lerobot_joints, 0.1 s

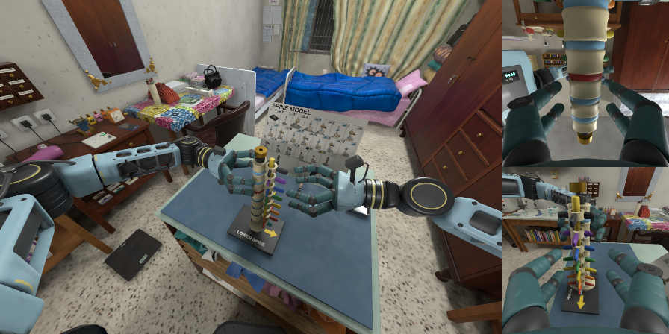R joints 60 79 -66 133 135 -27 34, 412 -74 269, 26 92 -28, 96 -27 1, 63, tips 19 -40 131, 19 40 131, -19 40 131, -19 -40 131. L joints 86 48 -99 92 0 66 -12, 430 26 276, -35 -94 -2, 94 -35 0, 65, tips 18 41 131, 19 -41 131, -19 -41 131, -19 41 131. Torso joints 706. Base. Camera 136 9 582, 73 8 -68, 11 -99 0
{"right_j1.pos": 60.0, "right_j2.pos": 79.3, "right_j3.pos": -65.7, "right_j4.pos": 132.6, "right_j5.pos": 135.0, "right_j6.pos": -26.8, "right_j7.pos": 33.9, "right_grip.pos": 57, "right_thumb_x.pos": 18.6, "right_thumb_y.pos": -39.8, "right_thumb_z.pos": 130.9, "right_index_x.pos": 18.6, "right_index_y.pos": 39.7, "right_index_z.pos": 131.2, "right_middle_x.pos": -18.6, "right_middle_y.pos": 39.7, "right_middle_z.pos": 131.2, "right_ring_x.pos": -18.6, "right_ring_y.pos": -39.7, "right_ring_z.pos": 131.2, "left_j1.pos": 85.8, "left_j2.pos": 48.2, "left_j3.pos": -98.5, "left_j4.pos": 92.2, "left_j5.pos": 0.3, "left_j6.pos": 66.2, "left_j7.pos": -12.3, "left_grip.pos": 58, "left_thumb_x.pos": 18.1, "left_thumb_y.pos": 40.6, "left_thumb_z.pos": 131.0, "left_index_x.pos": 18.6, "left_index_y.pos": -40.6, "left_index_z.pos": 131.3, "left_middle_x.pos": -18.6, "left_middle_y.pos": -40.6, "left_middle_z.pos": 131.2, "left_ring_x.pos": -18.6, "left_ring_y.pos": 40.6, "left_ring_z.pos": 131.3, "t1.pos": 706.1, "forward.pos": 0.0, "left.pos": 0.0, "turn_left.pos": 0.0}

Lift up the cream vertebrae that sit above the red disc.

{"right_j1.pos": 60.0, "right_j2.pos": 79.3, "right_j3.pos": -65.6, "right_j4.pos": 132.6, "right_j5.pos": 135.1, "right_j6.pos": -26.8, "right_j7.pos": 33.8, "right_grip.pos": 57, "right_thumb_x.pos": 18.6, "right_thumb_y.pos": -39.9, "right_thumb_z.pos": 131.0, "right_index_x.pos": 18.6, "right_index_y.pos": 40.5, "right_index_z.pos": 131.2, "right_middle_x.pos": -18.6, "right_middle_y.pos": 40.6, "right_middle_z.pos": 131.2, "right_ring_x.pos": -18.6, "right_ring_y.pos": -40.6, "right_ring_z.pos": 131.2, "left_j1.pos": 84.3, "left_j2.pos": 47.7, "left_j3.pos": -98.1, "left_j4.pos": 91.7, "left_j5.pos": 1.3, "left_j6.pos": 66.4, "left_j7.pos": -13.9, "left_grip.pos": 59, "left_thumb_x.pos": 18.1, "left_thumb_y.pos": 41.1, "left_thumb_z.pos": 131.7, "left_index_x.pos": 18.6, "left_index_y.pos": -41.4, "left_index_z.pos": 131.2, "left_middle_x.pos": -18.6, "left_middle_y.pos": -40.4, "left_middle_z.pos": 131.4, "left_ring_x.pos": -18.6, "left_ring_y.pos": 40.9, "left_ring_z.pos": 131.3, "t1.pos": 706.2, "forward.pos": 0.0, "left.pos": 0.0, "turn_left.pos": 0.0}
